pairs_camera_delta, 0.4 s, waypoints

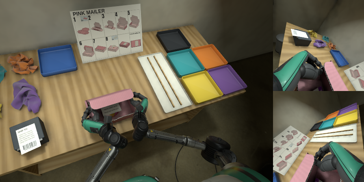R -25 24 839, -62 -44 64, 78 -38 50, 0, tips 16 40 124, 24 53 125, 7 53 125, -10 43 56, -22 42 51. L -211 86 778, -20 -58 79, 97 -20 10, 0, tips 16 -40 125, 23 -53 126, 1 -53 124, -10 -43 56, -22 -42 51. Base. Camera 1654, 13 -52 -84

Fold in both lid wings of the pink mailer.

R: position x=-2 y=+15 z=+8 rotation rx=+3.3 ry=-1.3 rz=+0.3 thumb thumb_x=+3 thumb_y=+28 thumb_z=-14 index index_x=-3 index_y=-12 index_z=-5 middle middle_x=-2 middle_y=-19 middle_z=-12 ring ring_x=+0 ring_y=+0 ring_z=+0 little little_x=+1 little_y=-1 little_z=+1 | L: position x=+2 y=+13 z=+12 rotation rx=+3.6 ry=-0.8 rz=+1.6 thumb thumb_x=-4 thumb_y=-30 thumb_z=-15 index index_x=-3 index_y=+15 index_z=-6 middle middle_x=+4 middle_y=+14 middle_z=-8 ring ring_x=+0 ring_y=+0 ring_z=+0 little little_x=+1 little_y=+1 little_z=+1 | base forward=+0 left=+0 turn_left=+0.0
